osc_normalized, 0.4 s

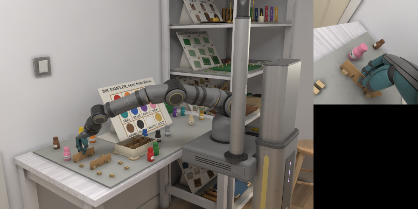R 515 442 40, 0 0 -100, 100 1 0, 0, tips 15 37 102, 19 46 103, 4 47 102. Base. Camera -504 1159 559, 62 -74 -25, -77 -64 -2

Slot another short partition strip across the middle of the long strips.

[0.002, 0.000, 0.112, 0.000, 0.000, 0.000, 1.00, 0.000, 0.000, 0.000, 0.000, 0.000, 0.000, 0.000, 0.000, 0.000, 0.000, 0.000, 0.000]
